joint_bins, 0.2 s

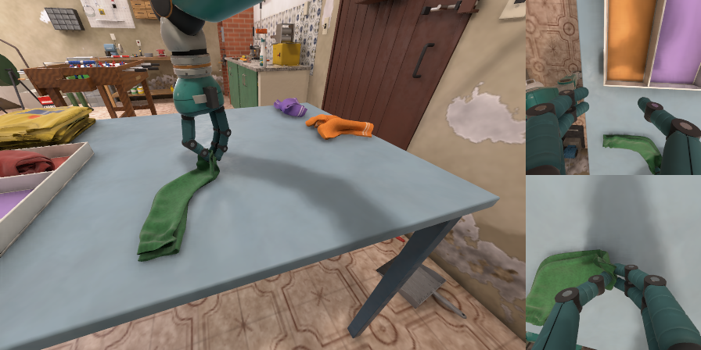R joints 96 22 -90 55 -83 75 -70, 564 -28 49, 3 -3 -100, 52 -85 4, 0, tips 0 -10 146, 12 6 147, -12 6 148. L joints 119 75 -124 117 -76 57 53, 398 271 117, 0 0 -100, 100 0 0, 69, tips 0 44 145, 12 -43 147, -12 -43 147. Torso joints 482. Base. Head -17 34. Camera 193 -26 235, 79 -24 -57, -30 -95 0

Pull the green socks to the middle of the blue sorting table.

133 123 124 133 123 130 138 1 128 128 128 128 128 128 128 128 128 128 128 128 128 128 128 128 141 128 128 128 128 128 128 128 128 128 128 128 128 128 128 128
